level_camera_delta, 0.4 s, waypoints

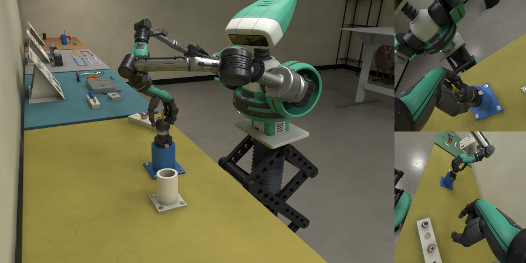R -230 322 1480, 0 100 -1, 0 -1 -100, 25, tips 16 19 124, 15 74 126, 6 44 74, -10 41 66, -21 39 60. L -111 400 1081, 0 100 -1, -87 -1 -49, 49, tips 14 -15 124, 22 -79 125, 4 -79 125, -12 -74 122, -27 -76 110. Base. Camera 1443, 1 37 93, 100 -2 0

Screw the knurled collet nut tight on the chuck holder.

R500499500500500500499t500501500i500499500m500500500r500500500l500501500 L501500499501400500506t501504500i500498500m500497500r500491500l500492500 B500500500
